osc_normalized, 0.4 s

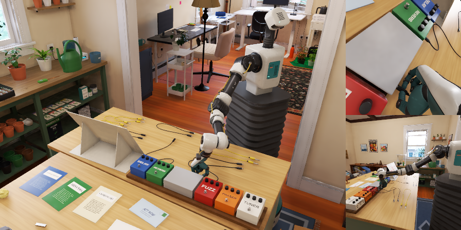R 366 -656 33, 34 24 -91, -74 -52 -42, 1, tips 19 34 106, 20 55 108, 7 45 63, -10 43 56, -22 42 51. Base. Camera 1379 -1299 1051, -80 37 -48, 42 91 0

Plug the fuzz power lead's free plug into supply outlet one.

[0.016, -0.024, 0.002, 0.000, 0.000, 0.000, 1.00, 0.000, 0.000, 0.000, 0.004, -0.006, -0.008, 0.000, 0.000, 0.000, 0.000, 0.000, 0.000, 0.000, 0.000, 0.000, 0.000, 0.000, 0.000]
